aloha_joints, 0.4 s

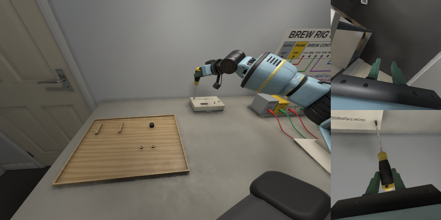R joints 127 67 -85 85 69 -45 26, 704 -481 215, 87 0 -50, 0 100 0, 32. L joints 134 69 -96 78 93 -98 9, 517 537 106, -1 1 -100, 0 100 1, 30. Torso joints 357. Base. Head -25 36. Camera 209 -36 424, 73 -34 -59, -42 -91 0
[2.347, 1.211, -1.676, 1.369, 1.620, -1.716, 0.158, 0.27, 2.216, 1.171, -1.482, 1.484, 1.202, -0.779, 0.452, 0.29, 0.357, 0.000, 0.000, 0.000, -0.437, 0.628]

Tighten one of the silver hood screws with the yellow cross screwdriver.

[2.345, 1.209, -1.677, 1.367, 1.620, -1.714, 0.158, 0.27, 2.239, 1.056, -1.537, 1.546, 0.773, -1.113, 1.063, 0.00, 0.358, 0.000, 0.000, 0.000, -0.436, 0.628]
